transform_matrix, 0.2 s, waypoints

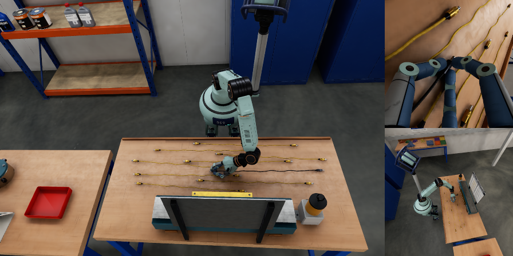R 483 -58 17, 0 -78 -62, -87 -31 39, 12, tips 0 -13 145, 12 7 147, -12 10 147. Base. Camera 1204 -18 1310, -62 -11 -78, -6 99 -10
matrix: 0.495 -0.869 0.000 0.483 -0.539 -0.307 -0.785 -0.058 0.681 0.389 -0.620 0.017; gripper: 0.012; thumb: 0.000 -0.013 0.145; index: 0.012 0.007 0.147; middle: -0.012 0.010 0.147
base: 0.000 0.000 0.000

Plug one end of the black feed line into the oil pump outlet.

matrix: 0.497 -0.868 -0.003 0.482 -0.539 -0.306 -0.785 -0.059 0.680 0.392 -0.620 0.014; gripper: 0.010; thumb: 0.000 -0.017 0.146; index: 0.007 0.004 0.147; middle: -0.013 0.008 0.147
